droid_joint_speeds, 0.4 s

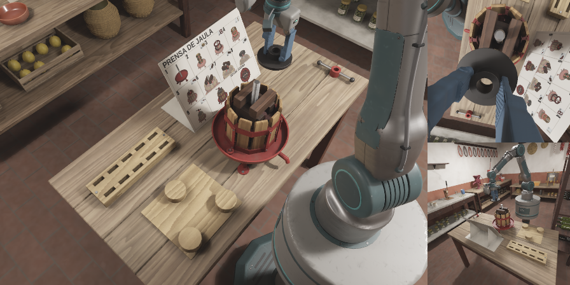R joints 33 18 108 0 54 61, 443 -269 380, 0 -1 -100, 100 -6 0, 42. Torso joints 255. Base. Camera 98 430 1029, 35 -43 -83, -79 -62 -1

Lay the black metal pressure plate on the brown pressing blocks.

[-0.24, -0.09, 0.22, 0.00, -0.13, 0.24, 0.64, 0.000, 0.000, 0.000, 0.000]
